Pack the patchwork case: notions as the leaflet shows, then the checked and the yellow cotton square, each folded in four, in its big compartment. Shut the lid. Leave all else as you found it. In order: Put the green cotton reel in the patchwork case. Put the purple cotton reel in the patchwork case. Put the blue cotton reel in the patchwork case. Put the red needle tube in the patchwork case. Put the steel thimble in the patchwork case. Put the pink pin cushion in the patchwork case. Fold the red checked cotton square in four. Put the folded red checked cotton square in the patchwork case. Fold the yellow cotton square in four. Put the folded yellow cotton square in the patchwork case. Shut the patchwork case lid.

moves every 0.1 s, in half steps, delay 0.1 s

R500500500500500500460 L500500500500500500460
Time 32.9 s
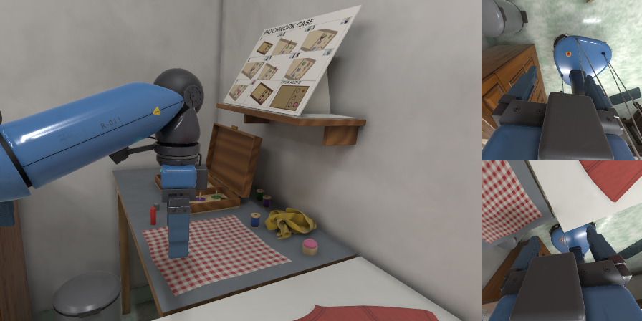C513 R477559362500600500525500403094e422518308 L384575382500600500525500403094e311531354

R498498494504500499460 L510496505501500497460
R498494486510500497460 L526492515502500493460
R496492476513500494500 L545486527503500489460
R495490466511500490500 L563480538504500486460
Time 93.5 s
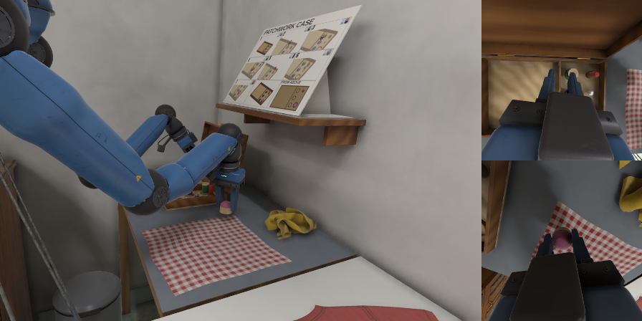C513 R490588471501599513593504464038e451551397 L465573534554582519532500405028e393567468

R421486562501484497500
R422484563503484497500
R424482565504482494500
R426488562504482494500
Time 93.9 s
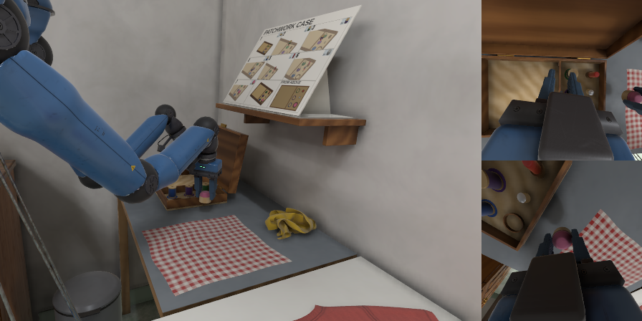C513 R473585485502599515597502476038e443546405 L465573534554582519532500405028e393567468

R426494558505482496500
R430512544503480497500
R440528530500480500500
R457528516501484502500
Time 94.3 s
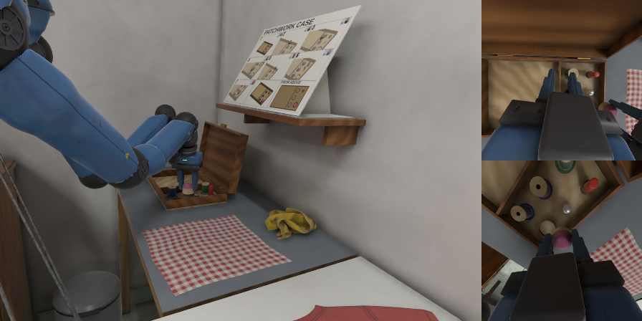C513 R456587496502599517600499491038e437542410 L465573534554582519532500405028e393567468

R475520508501490502500
R488514502
hold
hold
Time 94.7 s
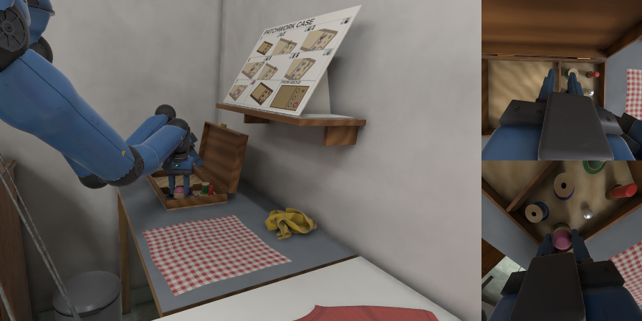C513 R452591498500599517600500497038e435542410 L465573534554582519532500405028e393567468

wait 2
R498500501
R496504501
R496508501
R496510499
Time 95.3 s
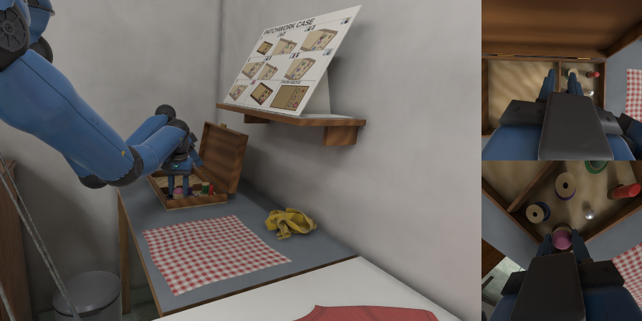C513 R451592499500599517600500497038e435542411 L465573534554582519532500405028e393567468

R497510499
R500510500
R500510500
R500510500
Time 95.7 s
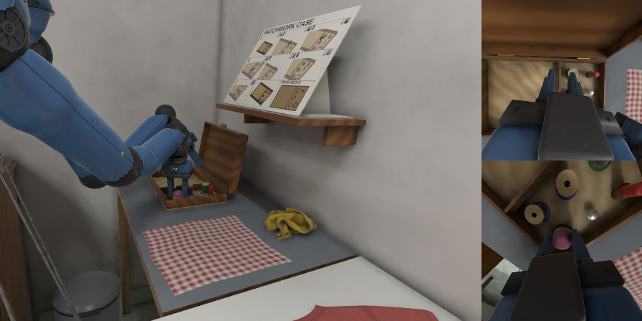C513 R451594499500599517600500497038e435543410 L465573534554582519532500405028e393567468

R500512500
R500510500
R500508500
hold
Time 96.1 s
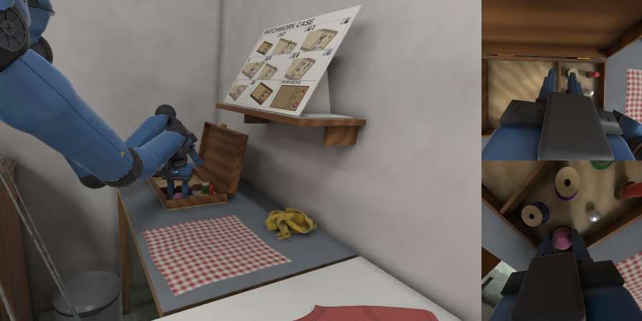C513 R451596499500599517600500497038e435543410 L465573534554582519532500405028e393567468

hold
R499504498500500500511
hold
hold
hold
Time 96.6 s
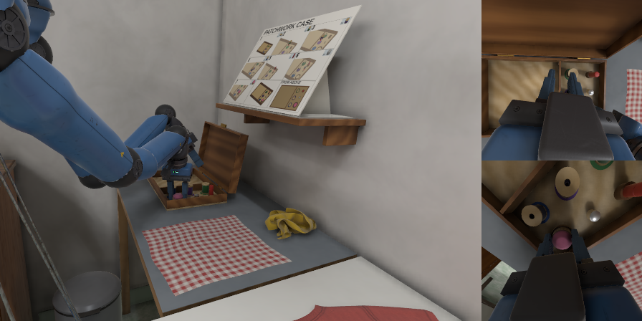C513 R451596499500598517600500497038e435543410 L465573534554582519532500405028e393567468

hold
hold
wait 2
R500498500 L500498500
R500490500e500490500 L500490500e500490500
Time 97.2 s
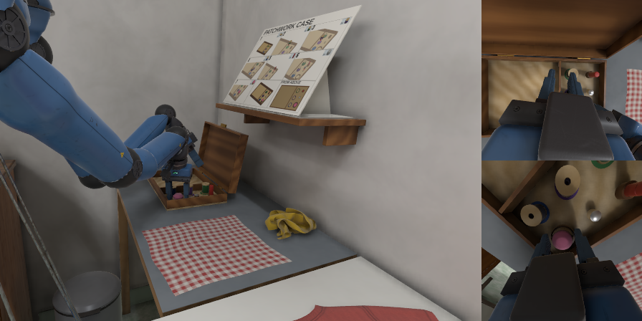C513 R451597498500598517600500497049e435543410 L465573534554582519532500405028e393567468

R500476500e500476500 L500476500e500476500
R500462500e500464500 L499462498e500464500
R500452500e500460500 L499452498e501460502
R500450500e500460500 L500450500e501458504
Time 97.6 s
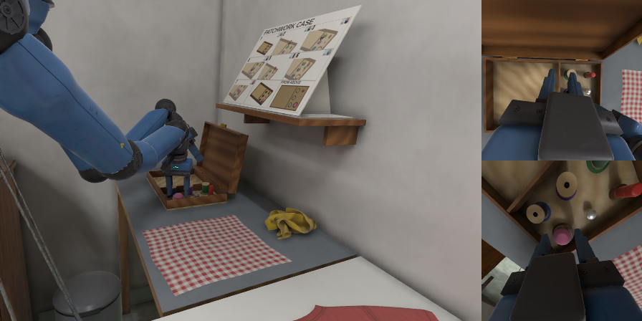C513 R451589499500598517600500497049e435536410 L465565534554582519532500405028e394559469

R500456500e500460500 L500456500e501460502
R500462500e500460500 L500462500e499462498
R499462498e500462500 L500464500e497462499
R499460498e500462500 L500460500e500460500
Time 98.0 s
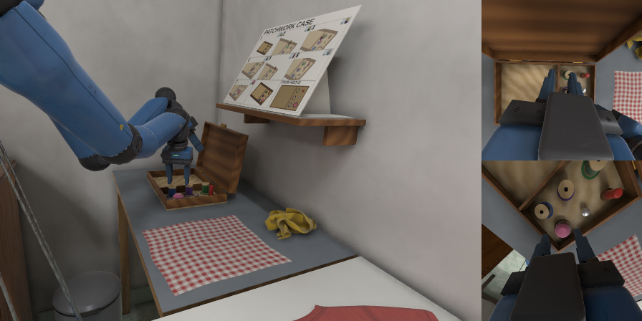C513 R451579499500598517600500497049e435527410 L465555534554582519532500405028e394550469

R499460498e500460500 L499460498e500460500
R500460500e500460500 L499458498e499460498
R500460500e500460500 L500460500e500460500
R500462500e500460500 L500462500e500460500
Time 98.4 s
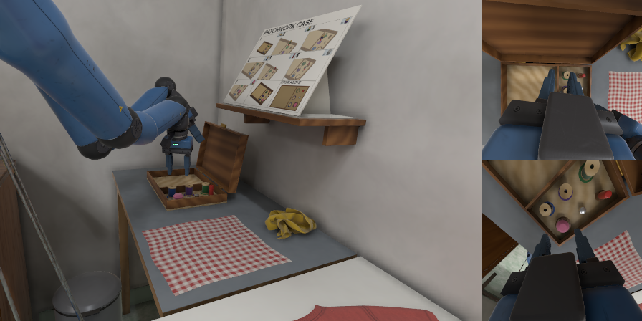C513 R451570498500598517600500497049e435518410 L465546534554582519532500405028e394541469

R500468500e500460500 L500470500e496462495
R500482500e499470498 L500482500e496472495
hold
hold
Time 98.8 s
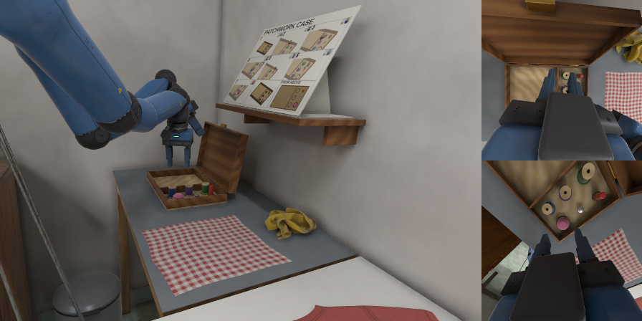C513 R451566498500598517600500497049e435512410 L465542534554582518532500405028e393536468

R500498500 L500498500
hold
hold
R499480484499492496485 L502504493498494501507
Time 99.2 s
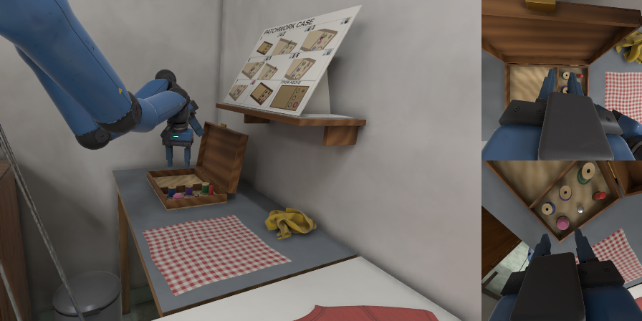C513 R451566499500599517600500497049e435512410 L465542534554582518532500405028e393536468

R501462466498482492500 L503510484494486502500
R512464441498478486500 L505516475490478503500
R529472421496478482500 L507520470489472506500
R542488410496480482500 L510522467489468506500
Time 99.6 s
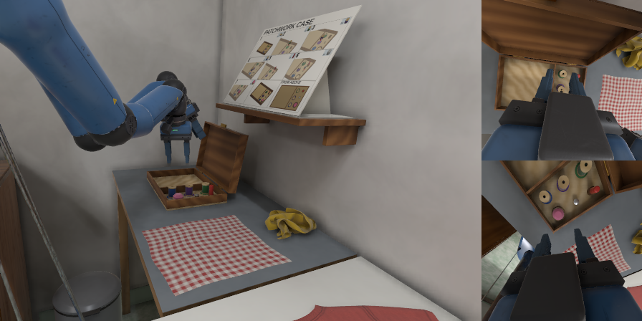C513 R454559487507598516599491512034e434521401 L466546530549585521547495412035e394537464

R552506409499484484500 L510524467489468506500
R559518409499486484500 L511526469487468506500
R561522411499488484500 L510528467487468504500
R560524413499490484500 L510528467487468504500
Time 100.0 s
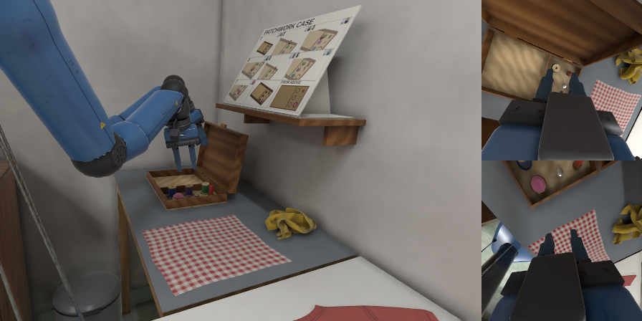C513 R466561467517597518595479523034e434533385 L469552522539589524568490427035e395538460

R561526415501490483500 L512528467487468506500
R561526415501492485500 L512528467489468506500
R562526414499492485500 L514530466489466504500
R564526418500492487500 L513532464487466504500
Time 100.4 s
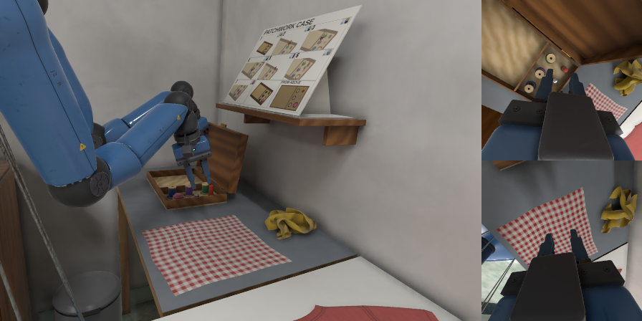C513 R480567448527594520590468530034e433540368 L472559515529592525585487448035e397538457

R565528422499492490500 L514532466487468504500
R569530427497490490500 L514534466489468504500
R574530431494490496500 L514534466489468504500
R578530437494492500500 L515534463487468504500
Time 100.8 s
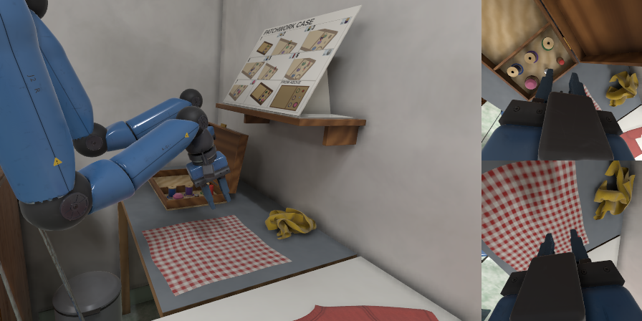C513 R496574431531593521585463537034e432542357 L475566507520595522595486473035e399538455

R583532445491492505500 L517536463487468504500
R588532461487492513500 L519536462489468504500
R592532472485494518500 L522534463489468504500
R593532482482494523500 L524534463487468504500
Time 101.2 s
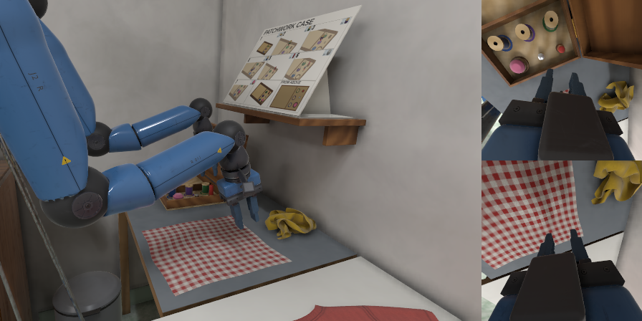C513 R515581422521597514586475545034e444539362 L479574499512598517599488499035e403537454

R589530490481494525500 L527534462487466504500
R578524493484496522500 L531532458487466504500
R563518492487496519500 L536528457489468504500
R538510494492498513500 L545526452489468504500
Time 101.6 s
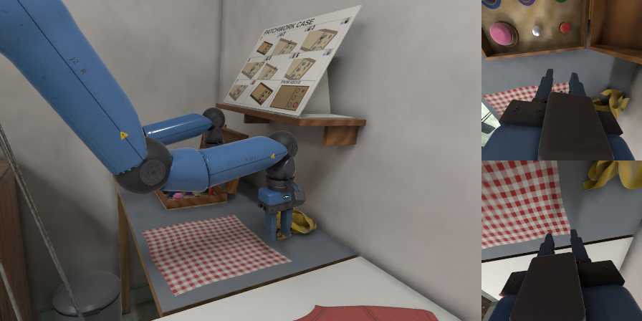C513 R533587420503600502586496550034e465527373 L486582490505599510596493525035e410534453

R518502498496500506500 L555524448489468504500
R506500498 L556520452489472504500
L550516460490476503500
L536510474494484500500
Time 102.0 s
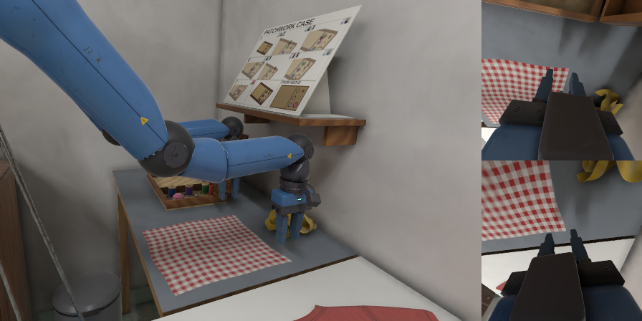C513 R535588419500600500586500551034e469524374 L498587479500600502588499547035e422526454

L520504483496492499500
L508500493
hold
hold
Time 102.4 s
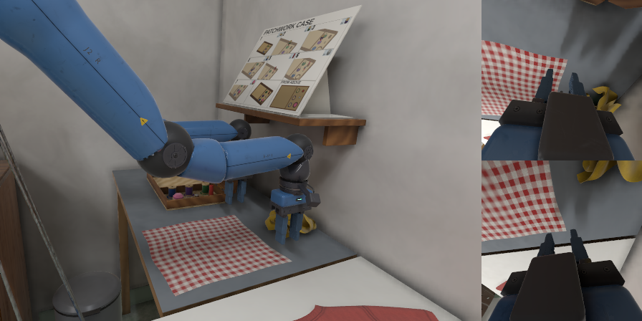C513 R535588420500600500586500551034e469524374 L501588477500600500587500550035e425524454

R500500500
hold
L500500500500498500500
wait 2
R497516499499494503500 L499518498499504503500
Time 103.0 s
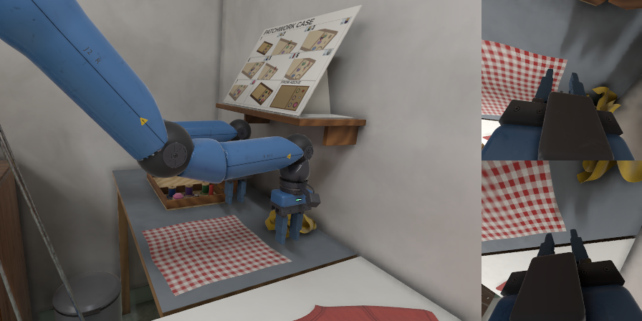C513 R535588420500600500586500551034e469524375 L501588477500600500586500551035e425524454

R497534497499486503500 L499536498497508503500
R499544496499486503500 L499544498497506503500
R499544498499490503500 L499542498499504503500
R498534501500494500500 L499534498
